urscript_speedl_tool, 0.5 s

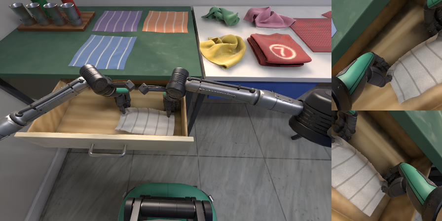R 5 490 291, -1 94 -34, -11 34 94, 16, tips 15 31 124, 21 61 126, 4 62 125, -12 61 122, -28 63 109. L -187 489 308, -2 94 -34, -17 -34 -92, 16, tips 15 -31 124, 21 -61 126, 4 -63 125, -13 -61 122, -28 -63 109. Base. Camera 1151, -1 85 52, 100 1 0

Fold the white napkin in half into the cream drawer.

speedl(in_tool([0.000, 0.001, -0.004, 0.00, 0.00, 0.00]), a=5) # right
rq_move(186) # right
set_thumb([0.001, -0.006, 0.000]) # right
set_index([0.000, 0.014, 0.001]) # right
set_middle([0.000, 0.009, 0.000]) # right
set_ring([0.000, 0.014, 0.001]) # right
set_little([0.001, 0.013, 0.000]) # right
speedl(in_tool([-0.001, -0.002, -0.003, 0.00, 0.00, 0.00]), a=5) # left
rq_move(190) # left
set_thumb([0.001, 0.007, 0.000]) # left
set_index([0.000, -0.014, 0.001]) # left
set_middle([0.000, -0.007, 0.001]) # left
set_ring([0.000, -0.014, 0.001]) # left
set_little([0.000, -0.013, 0.000]) # left
set_base([0.000, 0.000, 0.000])
